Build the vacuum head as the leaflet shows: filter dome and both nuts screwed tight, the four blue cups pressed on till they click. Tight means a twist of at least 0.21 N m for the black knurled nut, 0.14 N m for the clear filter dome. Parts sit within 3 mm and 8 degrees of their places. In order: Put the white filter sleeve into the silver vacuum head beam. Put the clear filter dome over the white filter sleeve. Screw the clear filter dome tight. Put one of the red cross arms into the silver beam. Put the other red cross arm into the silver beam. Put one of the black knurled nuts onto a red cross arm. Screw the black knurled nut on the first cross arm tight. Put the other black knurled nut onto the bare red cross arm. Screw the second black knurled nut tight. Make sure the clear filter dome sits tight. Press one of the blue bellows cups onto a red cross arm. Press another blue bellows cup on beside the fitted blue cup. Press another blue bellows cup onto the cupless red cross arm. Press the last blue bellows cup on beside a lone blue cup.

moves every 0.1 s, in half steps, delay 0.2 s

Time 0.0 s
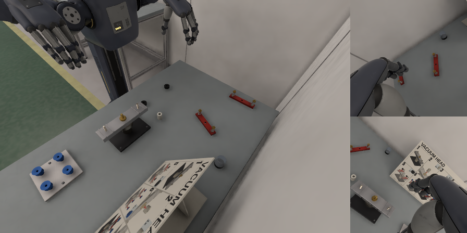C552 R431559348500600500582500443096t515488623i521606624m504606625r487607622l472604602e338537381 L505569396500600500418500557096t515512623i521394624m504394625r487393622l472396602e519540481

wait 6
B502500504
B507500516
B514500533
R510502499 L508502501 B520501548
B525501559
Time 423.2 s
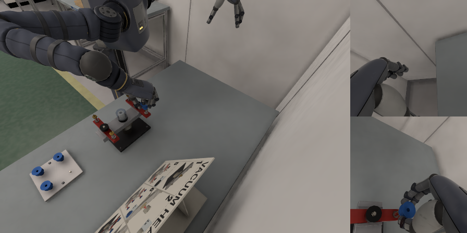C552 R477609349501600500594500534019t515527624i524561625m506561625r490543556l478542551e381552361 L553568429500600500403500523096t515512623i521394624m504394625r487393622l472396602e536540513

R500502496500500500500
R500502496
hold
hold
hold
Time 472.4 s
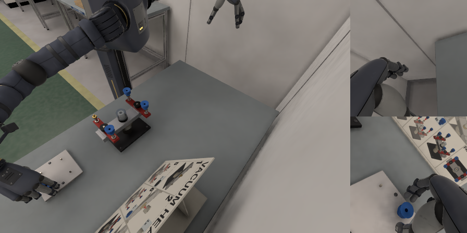C552 R402638285500600500594500466047t515516624i524578625m507577625r490540566l479539559e375592367 L553569429500600500403500523096t515512623i521394624m504394625r487393622l472396602e535540513

hold
hold
R502500500
hold
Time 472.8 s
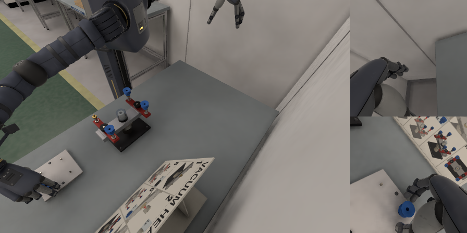C552 R402640285500600500594500466047t515516624i524578625m507577625r490540566l479539559e375592367 L553569429500600500403500523096t515512623i521394624m504394625r487393622l472396602e536540513

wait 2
Rt500505500i500495500m500495500
hold
Rt500505500i500495500m500495500
Rt500505500i500495500m500495500
Rt500504500i500495500m500495500
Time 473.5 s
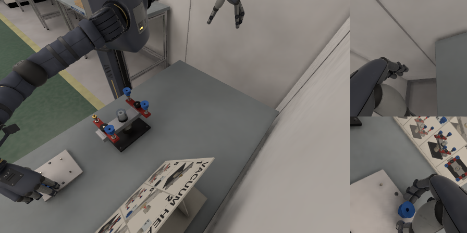C552 R402640285500600500594500466038t515520625i524573625m507573625r490540566l479539559e375592367 L553569429500600500403500523096t515512623i521394624m504394625r487393622l472396602e535540513

Rt500504500i500495500m500495500
Rt500505500i500495500m500495500
Rt500505500i500495500m500495500
Rt500505500i500495500m500495500
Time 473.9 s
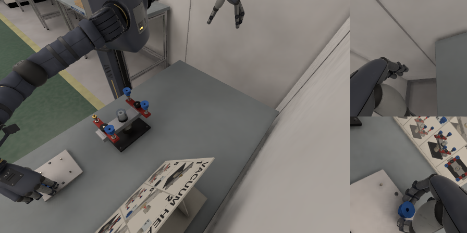C552 R402640285500600500594500466027t515525625i524567625m507567625r490540566l479539559e375592367 L553569429500600500403500523096t515512623i521394624m504394625r487393622l472396602e535540513

Rt499500500i500495500m500495500
Rt500505498i499498499m500499499
Rt501513496i499496498m499496498r500501498l500500499
Rt502522494i498493498m499494497r500500497l500500497
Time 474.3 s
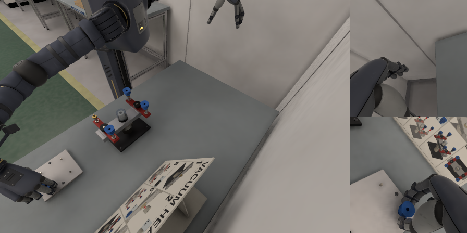C552 R402639285500600500594500466023t515525625i524563626m507563626r490540566l479539559e375592367 L553569429500600500403500523096t515512623i521394624m504394625r487393622l472396602e535540513

Rt502521494i499491497m499492496l501500497
Ri498490497m500491496r500500497
Ri498489496r500500497l501501498
Rl500500498
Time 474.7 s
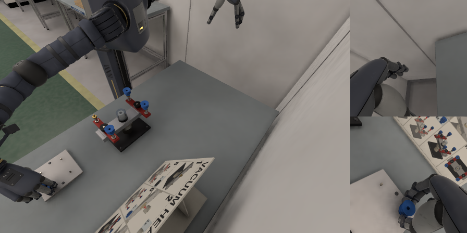C552 R402640285500600500594500466019t515529624i524564625m506563625r490540563l479539556e375592367 L553569429500600500403500523096t515512623i521394624m504394625r487393622l472396602e536540513

Ri499490497r500500497l500500498
Rm500492497l500500498
hold
Rt501519494r500501498l500501498
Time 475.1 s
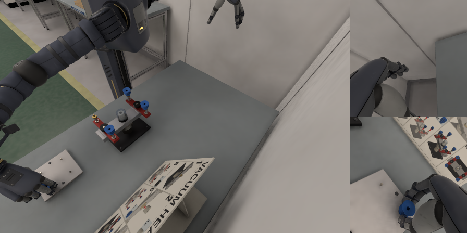C552 R402640285500600500594500466020t515529624i524564625m506563625r491540559l479539554e375592367 L553569429500600500403500523096t515512623i521394624m504394625r487393622l472396602e536540513

R500494502
R500484502500498500500
R500472502500496500500r499501499l500501499
R502462500500496500500
